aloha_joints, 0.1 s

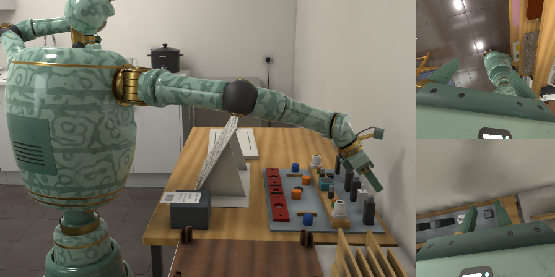R joints 88 95 -105 58 94 -45 -130, 317 -857 134, 27 -51 -81, -90 -44 -2, 39. L joints 146 60 -116 115 158 -119 91, 394 295 369, 0 0 -100, 0 -100 0, 110. Torso joints 326. Base. Camera -890 -1027 609, 82 49 -28, 51 -86 -2
[2.549, 1.053, -2.022, 2.002, 2.760, -2.074, 1.587, 1.00, 1.539, 1.652, -1.841, 1.014, 1.646, -0.780, -2.266, 0.35, 0.326, 0.000, 0.000, 0.000]

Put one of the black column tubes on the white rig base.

[2.549, 1.052, -2.022, 2.002, 2.760, -2.074, 1.587, 1.00, 1.537, 1.651, -1.842, 1.015, 1.637, -0.777, -2.254, 0.35, 0.326, 0.000, 0.000, 0.001]
